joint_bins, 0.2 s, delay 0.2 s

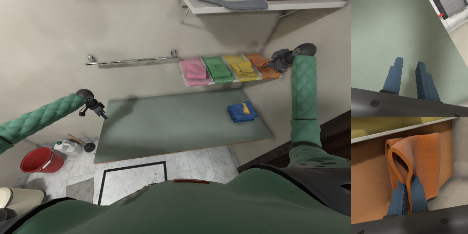R joints 16 46 19 95 50 -79 81, 783 -742 1156, 70 1 -72, 72 0 70, 7. L joints 46 62 -65 101 71 -77 -14, 705 430 900, 0 -6 -100, 77 64 -4, 22. Torso joints 855. Base. Head -9 54. Camera 134 -12 1603, 57 -9 -82, -15 -99 0

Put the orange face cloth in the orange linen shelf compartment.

128 128 128 129 128 127 128 144 128 128 128 128 128 128 128 51 128 128 128 128 128 128
